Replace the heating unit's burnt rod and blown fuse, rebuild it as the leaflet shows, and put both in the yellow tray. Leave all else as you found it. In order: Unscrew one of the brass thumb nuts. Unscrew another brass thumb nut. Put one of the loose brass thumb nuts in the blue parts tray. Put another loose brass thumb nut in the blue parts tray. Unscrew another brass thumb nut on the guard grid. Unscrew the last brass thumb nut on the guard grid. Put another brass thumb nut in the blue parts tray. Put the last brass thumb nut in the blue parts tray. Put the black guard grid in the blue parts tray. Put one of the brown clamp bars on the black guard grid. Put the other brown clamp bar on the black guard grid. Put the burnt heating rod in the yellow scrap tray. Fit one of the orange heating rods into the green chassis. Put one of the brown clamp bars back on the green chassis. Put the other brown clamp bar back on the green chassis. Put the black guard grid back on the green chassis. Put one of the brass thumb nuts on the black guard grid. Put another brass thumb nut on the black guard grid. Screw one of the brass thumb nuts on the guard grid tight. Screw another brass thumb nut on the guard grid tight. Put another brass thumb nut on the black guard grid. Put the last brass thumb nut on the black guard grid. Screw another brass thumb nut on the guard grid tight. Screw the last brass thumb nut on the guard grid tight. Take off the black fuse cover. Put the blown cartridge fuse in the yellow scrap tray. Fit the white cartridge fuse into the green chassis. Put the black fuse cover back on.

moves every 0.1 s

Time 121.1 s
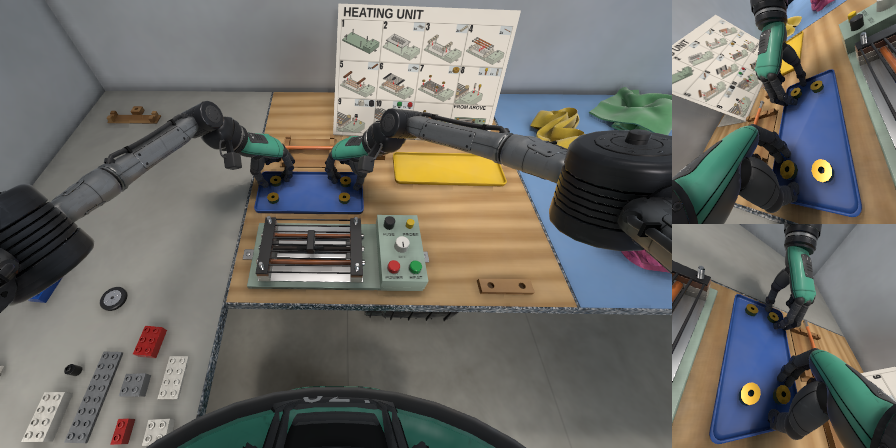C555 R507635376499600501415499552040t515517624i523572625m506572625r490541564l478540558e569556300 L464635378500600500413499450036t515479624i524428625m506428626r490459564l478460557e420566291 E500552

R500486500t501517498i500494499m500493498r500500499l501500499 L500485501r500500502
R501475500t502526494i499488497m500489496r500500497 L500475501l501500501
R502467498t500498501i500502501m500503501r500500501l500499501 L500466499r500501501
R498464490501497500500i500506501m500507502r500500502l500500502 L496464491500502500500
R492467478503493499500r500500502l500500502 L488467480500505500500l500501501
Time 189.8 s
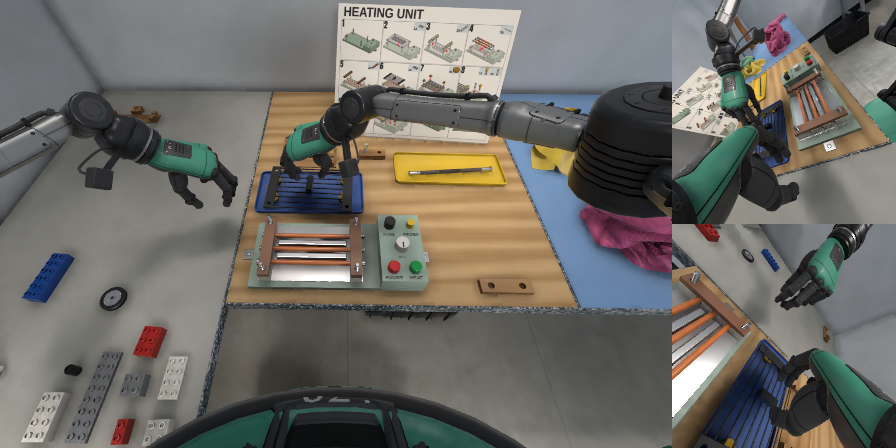C555 R487618366501597525400499507036t515521624i524572625m506572625r490540566l478539559e569546303 L441614344500600499403500475035t515479625i523428626m506428625r490460566l479461560e384554265 E500552

R497508514 L500499501
R500504506
L501500499
hold
hold
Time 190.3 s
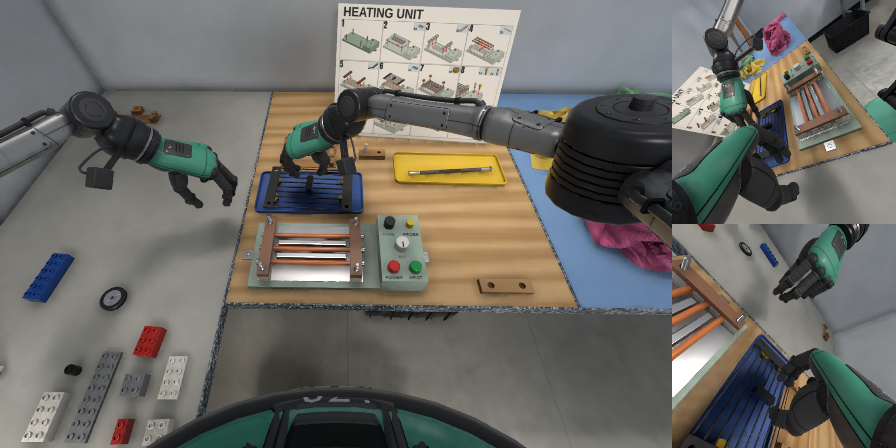C555 R486620370501597525400499507036t515521624i524572625m506572625r490540566l478539559e565549303 L441614344499600500403499475035t515479625i523428626m506428625r490460566l479461560e384554265 E500552

R500507499501500500500
R500515499
R500517499501499500500
R500515499
R500513498
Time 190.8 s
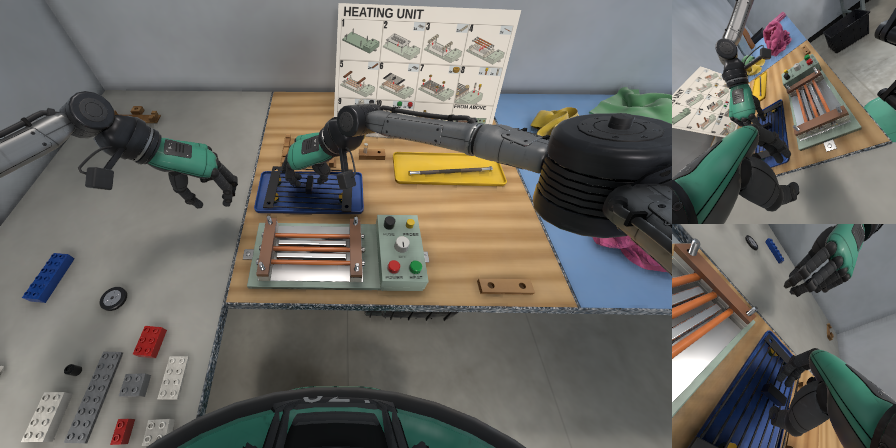C555 R486627370500596527400499506036t515521624i524572625m506572625r490540566l478539559e564553302 L441614344499600499403499475035t515479625i523428626m506428625r490460566l479461560e384554265 E500552

R501511499
R501506500
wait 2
Rt500502500i500498500m500498500
Rt500505500i500496500m500496500
Rm500496500
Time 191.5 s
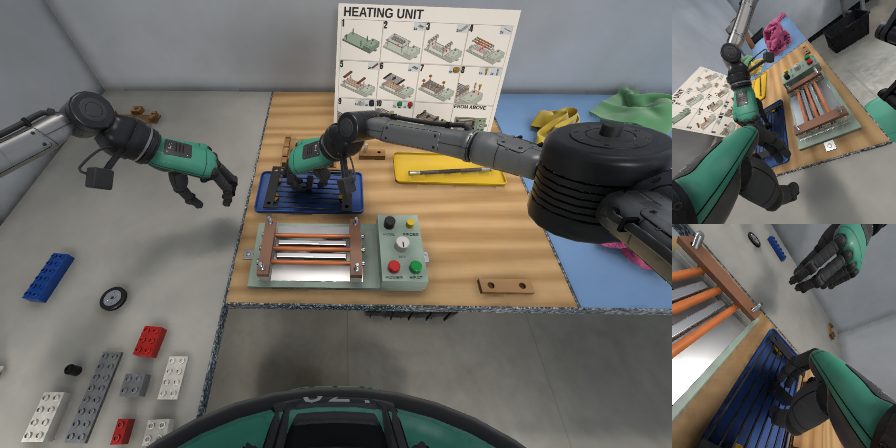C555 R487630370500596527400499506032t515523624i524570625m506570625r490540566l478539559e563555302 L441614344499600499403499475035t515479625i523428626m506428625r490460566l479461560e384554265 E500552

Rt500504500i500496500m500495500
Rt500504500i500496500m500496500
Ri500496500m500495500
Rt500504500i500496500m500495500
Rt500504500i500496500m500495500
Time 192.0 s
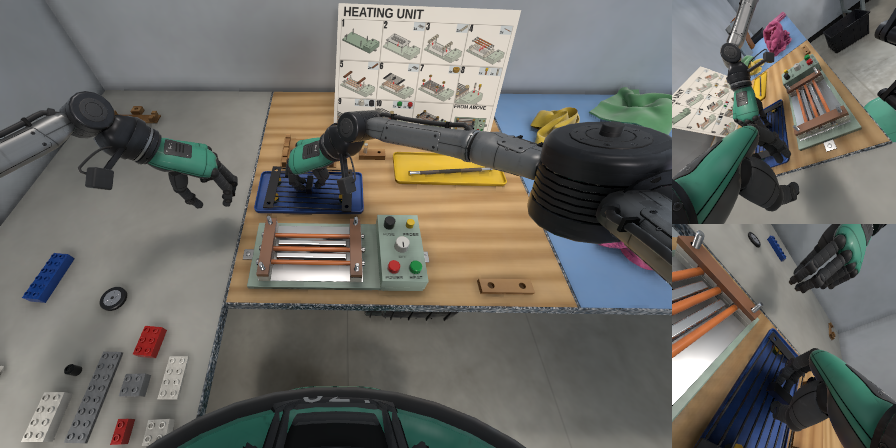C555 R487630370500596527400499506019t515529624i524564625m506563625r490540566l478539559e563555302 L441614344499600499403499475035t515479625i523428626m506428625r490460566l479461560e384554265 E500552

Rt500504500i500496500m500495500
Rt500504500i500496500m500495500
Rt500504500i500496500m500501500
Rt500499500i500495500
R500500500t500501500i500499500m500498500
